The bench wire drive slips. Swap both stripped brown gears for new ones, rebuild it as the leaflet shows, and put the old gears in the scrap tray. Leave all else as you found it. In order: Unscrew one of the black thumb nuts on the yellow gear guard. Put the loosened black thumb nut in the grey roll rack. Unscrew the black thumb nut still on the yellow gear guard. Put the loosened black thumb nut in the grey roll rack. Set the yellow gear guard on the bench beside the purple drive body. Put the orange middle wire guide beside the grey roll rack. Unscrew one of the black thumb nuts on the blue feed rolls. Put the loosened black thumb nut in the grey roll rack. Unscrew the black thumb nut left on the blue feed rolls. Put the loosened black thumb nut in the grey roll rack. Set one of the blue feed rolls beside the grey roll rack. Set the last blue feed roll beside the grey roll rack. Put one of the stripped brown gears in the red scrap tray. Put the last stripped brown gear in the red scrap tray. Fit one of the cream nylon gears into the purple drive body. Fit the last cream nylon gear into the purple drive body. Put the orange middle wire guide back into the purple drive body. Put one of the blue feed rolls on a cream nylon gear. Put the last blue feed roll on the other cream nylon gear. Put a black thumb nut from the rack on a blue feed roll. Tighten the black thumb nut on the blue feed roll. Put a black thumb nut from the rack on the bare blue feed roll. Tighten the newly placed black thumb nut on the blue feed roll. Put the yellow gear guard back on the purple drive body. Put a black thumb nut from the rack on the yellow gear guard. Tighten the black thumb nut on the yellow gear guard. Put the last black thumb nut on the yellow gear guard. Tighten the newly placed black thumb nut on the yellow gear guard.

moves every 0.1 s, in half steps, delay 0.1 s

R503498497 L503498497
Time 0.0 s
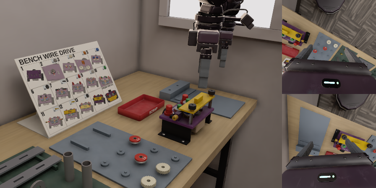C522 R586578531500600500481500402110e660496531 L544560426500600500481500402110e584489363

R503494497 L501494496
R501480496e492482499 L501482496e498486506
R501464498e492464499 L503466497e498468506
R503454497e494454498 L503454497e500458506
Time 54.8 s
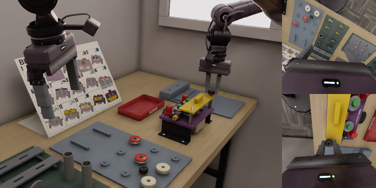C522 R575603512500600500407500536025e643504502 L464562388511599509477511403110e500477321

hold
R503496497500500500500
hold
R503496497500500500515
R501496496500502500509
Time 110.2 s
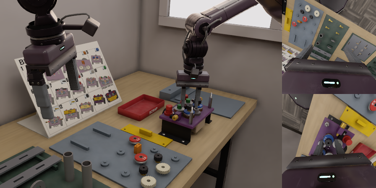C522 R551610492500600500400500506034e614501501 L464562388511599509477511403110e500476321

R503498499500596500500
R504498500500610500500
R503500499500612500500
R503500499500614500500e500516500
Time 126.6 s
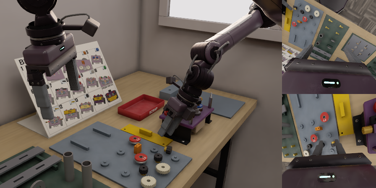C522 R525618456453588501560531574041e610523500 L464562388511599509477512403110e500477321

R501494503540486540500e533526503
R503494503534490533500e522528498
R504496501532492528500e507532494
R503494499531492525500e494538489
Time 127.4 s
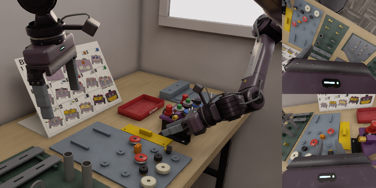C522 R526615457417548529536507593041e612540495 L464562388511599509477511403110e500477321

R510496491521498517500e488552471
R510510491513498512500e499542476
R507530492e512538481
R504538495e519536484
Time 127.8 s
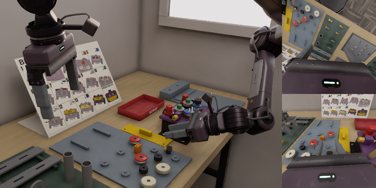C522 R528617455413538532534500594041e611548491 L464562388511599509477512403110e500477321

R503538499e519532484
R502528501e518522488
R503512499e516512493
R503502499
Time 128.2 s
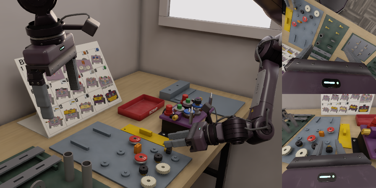C522 R528624455413537532535500594041e616555488 L464562388511599509477511403110e500477321

R503500499
hold
hold
R503512499e509518499 Le501508507
R502524501e516528491
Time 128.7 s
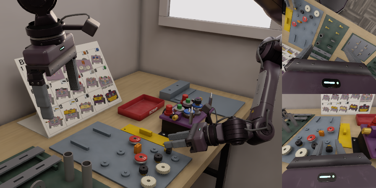C522 R528625455413537532534500594041e618558487 L464562388511599509477512403110e500477321

R502530501e509522488
R501528498
R503520497
R503508499
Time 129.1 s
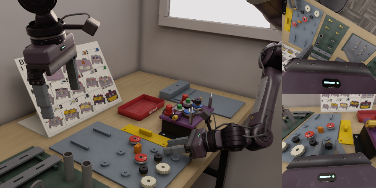C522 R527631455413538532534500594041e619561485 L464562388511599509477511403110e501478321

hold
hold
R503498499
hold
R503498499500500500479
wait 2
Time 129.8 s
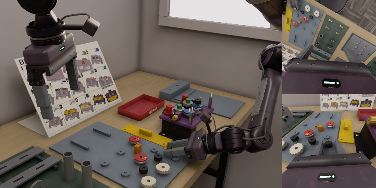C522 R528632455413538532534500594041e619562485 L464562388511599509477511403110e501478322

hold
hold
hold
hold
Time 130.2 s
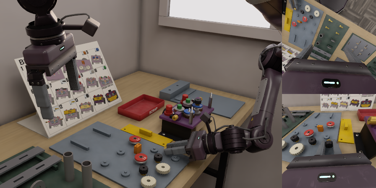C522 R528632455413538532534500594024e619562485 L464562388511599509477511403110e501478322

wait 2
R503492499499500497500
R503486499495500491500
R503490499487502480500
R505496498479502466500
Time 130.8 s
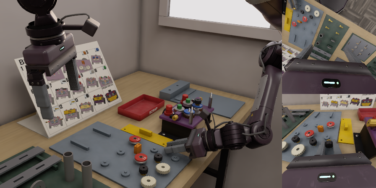C522 R528631455415543531535501594024e619560486 L464562388511599509477512403110e501478322

R505498498476502463500
R505498498479502466500
R505500498482502469500
R505500498482502469500
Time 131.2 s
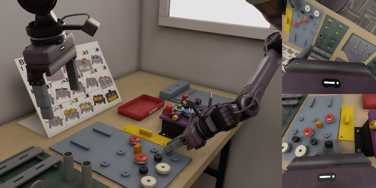C522 R528630454430568524538506592024e625551493 L464562388511599509477511403110e501478322

R505500498482502469500
R504502500483502467500
R504502500483504467500
R504502500481504467500e445510487
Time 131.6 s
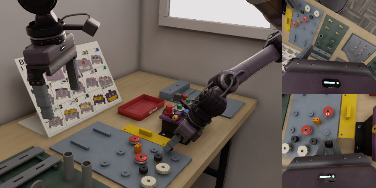C522 R528630455451586514542509590024e624552492 L464562388511599509477511403110e501478321

R503504497478504457500e412496489
R505504498474506447500
R506504496471508439500e380480471
R507504492471508437500e367456466
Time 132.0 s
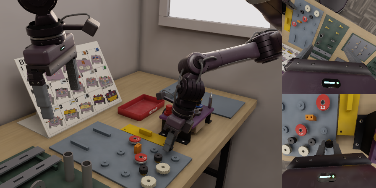C522 R529631455480598500549510587024e611552490 L464562388511599509477511403110e501478321

R507500492475508438500e370446454
R509500493477506444500e371436440
R507500499482504458500e392444437
R500504504492504477500e429470446
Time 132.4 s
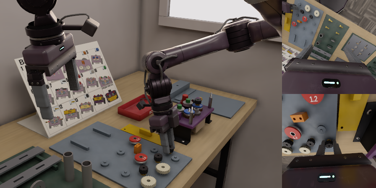C522 R530632453524595481556502583024e583541481 L463562388511599509477511403110e501477321

R501506503497502490500
R502504501e480494479
Re487494488
hold
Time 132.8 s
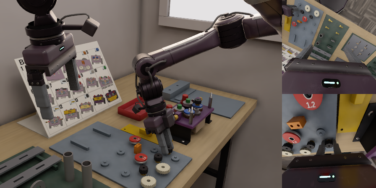C522 R530633454531593479557500582024e574536474 L464562388511599509477512403110e501477321

hold
R504500500500500500514
R504500500500500500510
hold
hold
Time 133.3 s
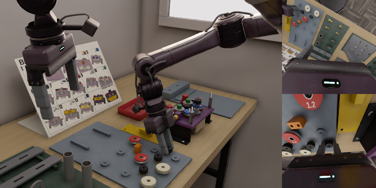C522 R529633454531593479557499582024e574536473 L464562388511599509477512403110e501477321

R504494501
R503476499e499482504
R503458499500504500500e497466512
R506442502505516498500e503452520
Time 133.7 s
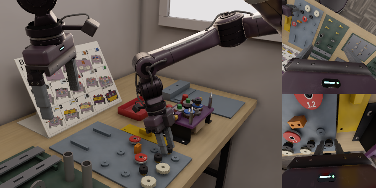C522 R529631454531593479557500582034e574534474 L464562388511599509477512403110e501478321

R507430505512534496500e509442527
R509428514523562492500e519432529
R514430523530586488500e521426528
R522436532532596489500e528418528
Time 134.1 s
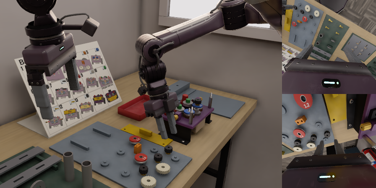C522 R530617455528594480578490562034e577521482 L464562388511599509477512403110e501477321

R527444541532600491500e535420527
R535456546530602490500e546448531
R541464553529602492500e552464532
R542474558526602493500e559480535
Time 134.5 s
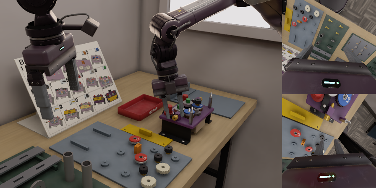C522 R535605464521597485596477488034e586505489 L464562388511599509477512403110e501478321

R541480559523602496500e562498533
R540488561523602496500e558496527
R538494562522602498500e554492522
R536500560520602499500e553502519
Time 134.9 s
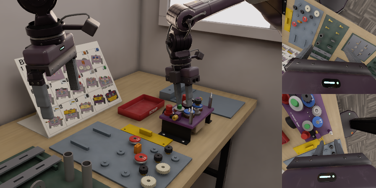C522 R544601478514598489556483419034e601502497 L464562388511599509477512403110e501477321

R538502561517604500500e555512518
R539502563514604501500e558518517
R543502565514604503500e561516514
R546504563511604504500e563516510
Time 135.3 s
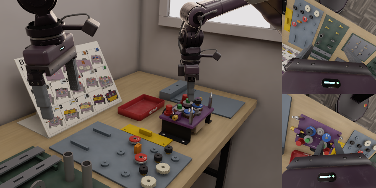C522 R553601493506600495471497404034e619504502 L464562388511599509477512403110e501477321

R541506559510598506500e553520506
R533512548507578505500e542516504
R523514533505554504500e523512501
R511512515504528501500e506506500
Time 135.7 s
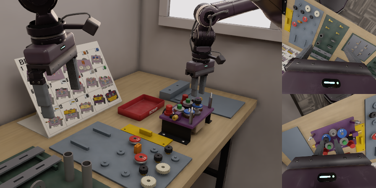C522 R560603505501600499421500439034e629507503 L464562388511599509477511403110e501477321

R501508503e491504501
R499506497500500500500
R501504496
hold
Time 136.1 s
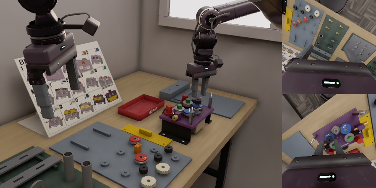C522 R561605507500600500413500450034e630508503 L464562388511599509477511403110e500477321

hold
R501498498
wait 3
R501498496
R500498496
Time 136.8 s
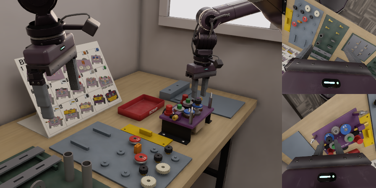C522 R561606507500600500414500450034e630508503 L464562388511599509477511403110e501477321

hold
hold
R503500499500502500500
R503502499500512500500
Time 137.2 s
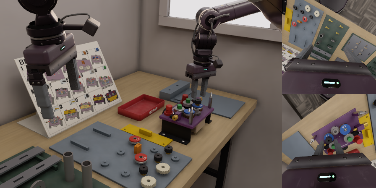C522 R561606507500600500414500450034e630508503 L464562388511599509477511403110e501477321

R501504496500524500500
R501506496500530500500
R501510498500528500500
R503514499502516501500
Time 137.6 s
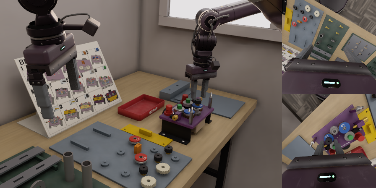C522 R561607506500600500406500466034e629510503 L464562388511599509477511403110e501477321

R503518499
R503514499
R501506498500500500500
hold
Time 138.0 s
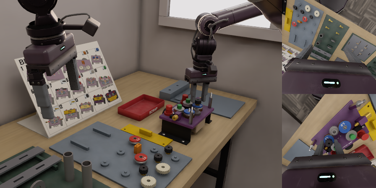C522 R561611507500600500404500470034e629511503 L464562388511599509477511403110e501477321

hold
hold
R503498499500498500486
R503500499500496500500
R503500499500494500500
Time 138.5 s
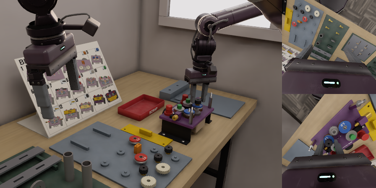C522 R561611507500600500405500470034e629511503 L464562388511599509477511403110e500477321

R501498496500482500500
R501498496500444500500e487488499
R501498498500404500500
R501500498500388500500
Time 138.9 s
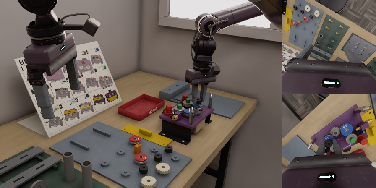C522 R561611506500600500419500441025e628509503 L464562388511599509477511403110e500477321

R501500498500386500500e486486499
R499498497500386500500
R499498497500384500500
R499498497500384500500
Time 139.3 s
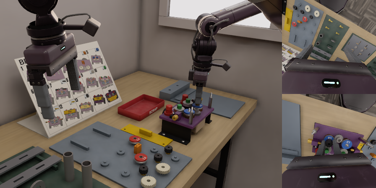C522 R562611507500600500493500400024e627507503 L464562388511599509477511403110e500477321

R500498496500386500500
R500498496500386500500e496508500
R498498495500384500500
R498498495500386500500
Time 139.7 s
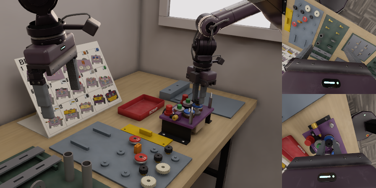C522 R561611507500600500565500424024e627506503 L464562388511599509477511403110e501477321

R498498495500386500500e489502500
R500498496500384500500
R500498496500386500500e494504500
R500498496500386500500
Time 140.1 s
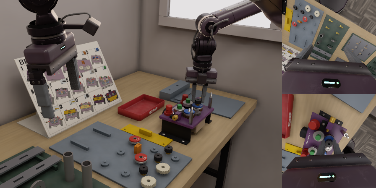C522 R561611507500600500600500503024e627506503 L464562388511599509477511403110e500477321

R500498496500386500500
R502498494500386500500e496502500
R502498494500384500500
R501496496500384500500e496504500
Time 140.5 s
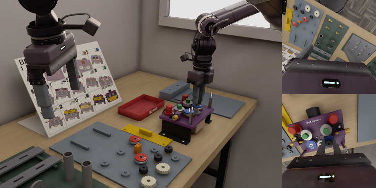C522 R561611507500600500562500579024e627506503 L464562388511599509477511403110e501478321

R501496496500386500500
R501498496500386500500
R501498496500386500500e489504500
R501498496500386500500
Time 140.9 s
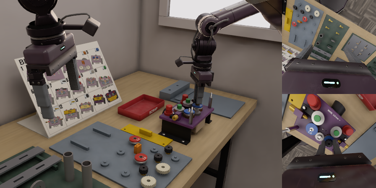C522 R561611507500600500467500594024e627506503 L464562388511599509477511403110e501477321

R503496499500386500500
R503498499500384500500
R503498499500394500500
R501498498500436500500
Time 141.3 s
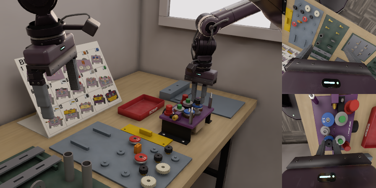C522 R561611506500600500410500544024e627505503 L464562388511599509477511403110e500477321

R501498498500478500500
hold
hold
R501498498500502500515
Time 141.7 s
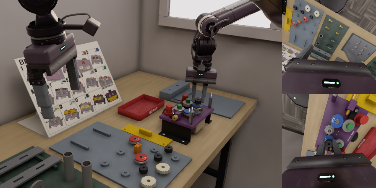C522 R561611506500600500401500517024e626504503 L464562388511599509477511403110e500477321

R501496498500504500510
R501496498500508500500
R501496498500518500500
R503498499500554500500
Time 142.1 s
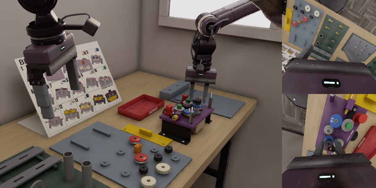C522 R561610506500600500402500522039e626504503 L464562388511599509477511403110e500477321

R503498499500592500500
R502498501500608500500e494508500
R502500501501612498500
R501498498500612500500
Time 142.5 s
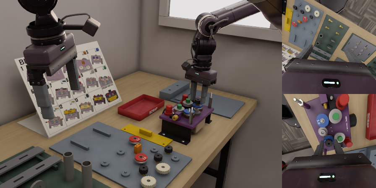C522 R561610507500600500448500586034e627507503 L464562388511599509477511403110e501478321

R503498499500610500500
R504498500500610500500
R503500499502612501500
R501500498500612500500
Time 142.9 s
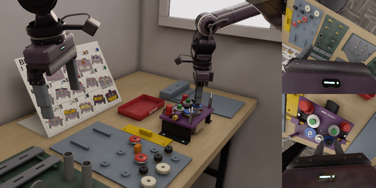C522 R561610507500600500520500598034e629509503 L464562388511599509477511403110e501478321

R501500498500610500500e494508500
R501500498501610498500
R501498496500612500500
R501498496500612500500
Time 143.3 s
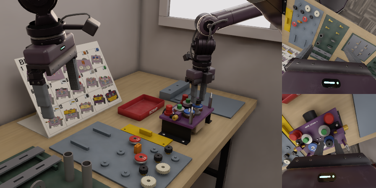C522 R561611507500600500587500548034e629512503 L464562388511599509477511403110e501477321

R501498496500610500500
R501498496500610500500e493506501
R501498498500612500500
R501498498500612500500
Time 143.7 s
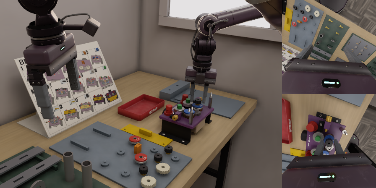C522 R561610506500600500594500465034e630515503 L464562388511599509477511403110e501478321

R503500497500612500500
R503498499500610500500
R503498499500610500500e494508500
R503500497500612500500
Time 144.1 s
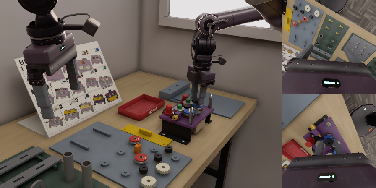C522 R561610506500600500535500406034e631517503 L464562388511599509477511403110e501478321

R503498497500612500500
R503498499500610500500e494508500
R501498498500610500500
R501498498500612500500
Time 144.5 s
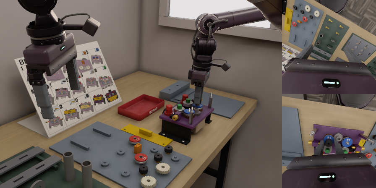C522 R561610506500600500443500418034e632519503 L464562388511599509477511403110e501477321

R503500499500604500500
R501500498500564500500
hold
hold
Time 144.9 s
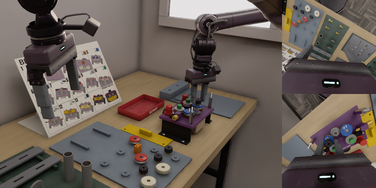C522 R561611506500600500410500456034e632521503 L464562388511599509477511403110e501477321

R503498499
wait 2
R501498498500498500486
R501498498500496500500
R501498498500492500500e493492501
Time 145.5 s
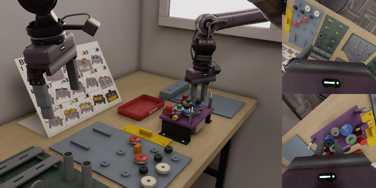C522 R561611506500600500411500455034e632521503 L464562388511599509477511403110e501477321

R501498498500482500500
R501498498500446500500
R499498497499408502500
R499498497499392502500
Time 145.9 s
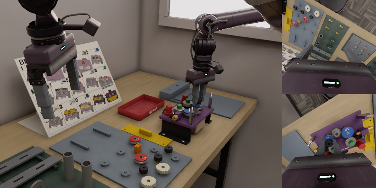C522 R561611506501600500422500437025e631520503 L464562388511599509477511403110e501478321

R499498497500388500500e491486501
R499498497500388500500
R499498497500390500500
R499498497499390502500
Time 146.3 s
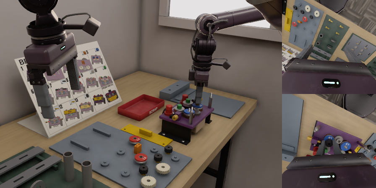C522 R561611507500600500507500400024e631517503 L464562388511599509477511403110e501478321

R499498497499388502500
R499498497500388500500e487488501
R500498496500390500500
R500498496500388500500
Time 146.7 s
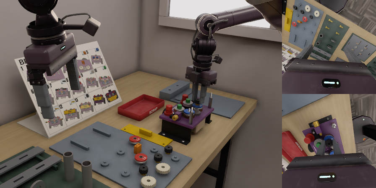C522 R561611507500600500573500432024e630516503 L464562388511599509477511403110e501478321

R500498496500388500500
R500498496500388500500e490490498
R500500496500388500500
R500500496500388500500
